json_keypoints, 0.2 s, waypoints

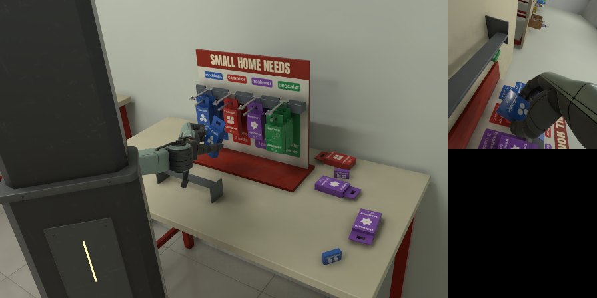R 347 -331 910, 51 -79 -35, 86 48 16, 52, tips 21 19 149, 31 91 150, 8 90 150, -13 51 67. Base. Camera -857 -204 1522, 87 -12 -47, -18 -98 -9
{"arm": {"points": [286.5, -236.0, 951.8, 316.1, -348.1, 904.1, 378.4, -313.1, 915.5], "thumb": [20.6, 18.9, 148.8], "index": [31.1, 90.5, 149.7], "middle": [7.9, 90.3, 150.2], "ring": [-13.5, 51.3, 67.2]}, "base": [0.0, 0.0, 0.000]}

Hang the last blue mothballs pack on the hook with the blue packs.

{"arm": {"points": [306.7, -214.4, 945.8, 353.1, -323.8, 912.3, 399.7, -291.0, 918.9], "thumb": [20.7, 34.3, 146.9], "index": [29.6, 83.3, 148.7], "middle": [7.6, 82.6, 148.6], "ring": [-13.4, 50.5, 67.7]}}
